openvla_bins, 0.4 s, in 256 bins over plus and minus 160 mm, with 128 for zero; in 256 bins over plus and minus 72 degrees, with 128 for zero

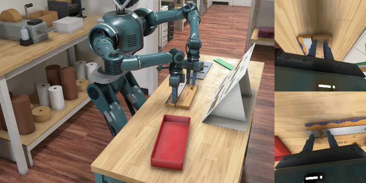R 188 18 1504, 2 89 46, 24 -45 86, 42. L 293 -50 1646, -5 96 28, 81 20 -55, 22. Base. Camera 760, -3 -89 -46

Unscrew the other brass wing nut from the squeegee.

128 128 129 130 198 164 98 128 128 128 128 128 128 52 128 128 128
